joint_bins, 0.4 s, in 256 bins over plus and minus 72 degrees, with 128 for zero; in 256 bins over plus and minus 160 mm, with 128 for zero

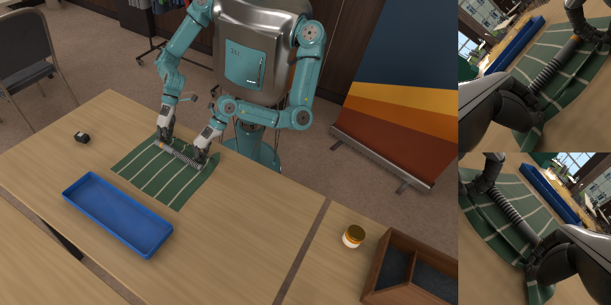R joints 46 22 -49 102 18 -81 42, 539 -93 854, 1 1 -100, 99 17 1, 1, tips 16 41 122, 21 56 124, 5 58 124. L joints 45 19 -48 100 17 -81 39, 541 82 854, 1 0 -100, -98 18 -1, 0, tips 16 -42 122, 21 -56 124, 5 -56 124. Torso joints 295. Base. Camera 1121 553 1691, -58 -35 -74, -56 83 4

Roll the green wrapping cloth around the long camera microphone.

124 130 128 137 126 124 131 0 128 129 128 128 127 128 128 127 128 124 130 128 137 126 124 131 0 128 127 128 128 128 128 128 129 127 128 128 128 128
